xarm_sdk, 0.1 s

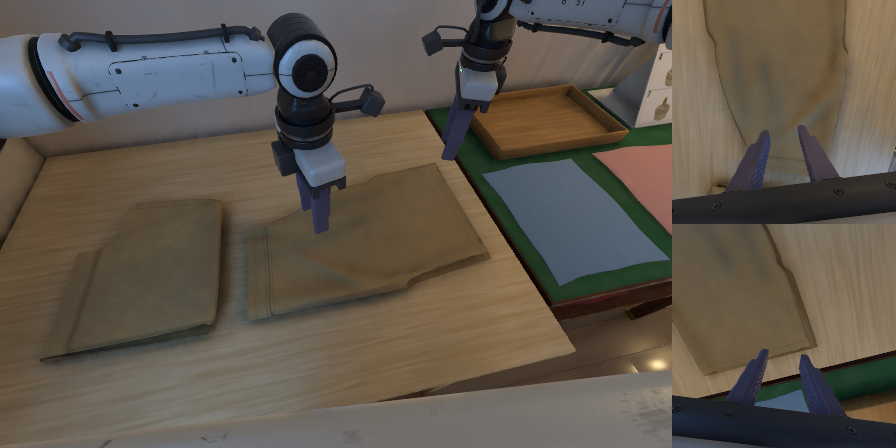R 608 -287 904, 0 -1 -100, 96 -29 0, 48. L 454 -1 905, 1 0 -100, -94 -35 -1, 43. Base. Head -6 54. Camera 142 -7 1309, 58 -6 -81, -10 -100 0
right.set_servo_cartesian([608.2, -286.6, 903.5, 180.0, 0.4, 73.0])
right.set_gripper_position(318)
left.set_servo_cartesian([453.7, -1.2, 905.3, -179.7, 0.0, -69.6])
left.set_gripper_position(287)
base.move(0.0, 0.0, 0.0)
head.move(-5.6, 54.5)

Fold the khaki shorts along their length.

right.set_servo_cartesian([608.2, -265.6, 900.5, 180.1, -0.1, 66.5])
left.set_servo_cartesian([443.4, -15.3, 904.3, -180.1, 0.3, -61.6])
base.move(0.0, 0.1, 0.0)
head.move(-5.5, 54.4)
